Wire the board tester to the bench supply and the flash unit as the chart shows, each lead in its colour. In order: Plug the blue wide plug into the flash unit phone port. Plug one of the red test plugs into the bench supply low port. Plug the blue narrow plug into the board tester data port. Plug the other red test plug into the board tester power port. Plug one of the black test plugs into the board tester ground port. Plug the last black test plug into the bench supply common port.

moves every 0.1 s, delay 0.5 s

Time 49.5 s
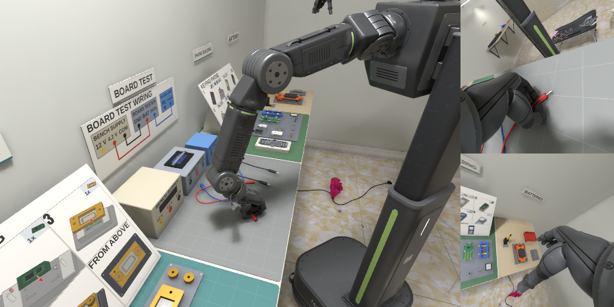C531 R603520581500600500456500590081t513490603i518589604m503589605r489590602l476588586e688491552 L514650400500600500408500461002t514473591i515452592m505464562r492466556l482467550e519540407

Lr500500498
Lm500500497r500500498l500500498
Lr500500498l500500498
Lm500500497r500500498
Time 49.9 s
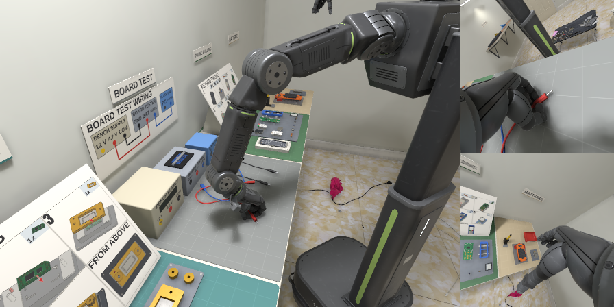C531 R603520581500600500456500590081t513490603i518589604m503589605r489590602l476588586e688491552 L513650400500600500408500461002t515472590i516452591m505464560r492466553l482467548e519540408

hold
L501499500t500494498i501506498m500499498r500499498l500499498
L501496499t500491496i501508496
L501493499t501491496i502509495m500499499
L502490499t501490496i502510495r500499499l500499499
L502489499500501500500
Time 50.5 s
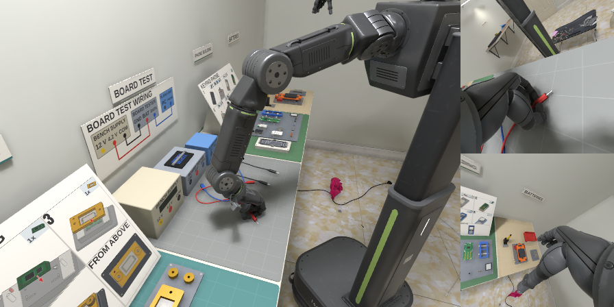C531 R603520581500600500456500590081t513490603i518589604m503589605r489590602l476588586e688491552 L513650400500600500408500461001t515472590i516453591m505463555r492467550l482467545e519540408

L502491497500503500500t502490496
L502493495500506500500
L502496492500508500500r499499499
L502496490500510500500
